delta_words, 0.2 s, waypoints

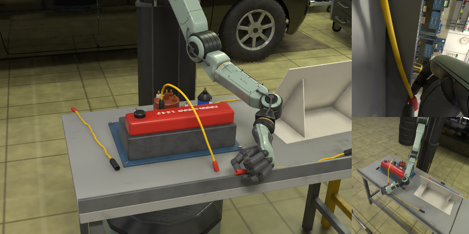R 196 796 1171, -78 51 -38, 44 0 -90, 12, tips 23 33 129, 24 75 130, 8 53 83, -13 50 73. Base. Camera 843, 1 46 89, 100 -2 0

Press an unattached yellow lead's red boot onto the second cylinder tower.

R left 2 up 1 near 1 tipaway 0 close 1t500499500i500500500m500500499r500500500 B500500500
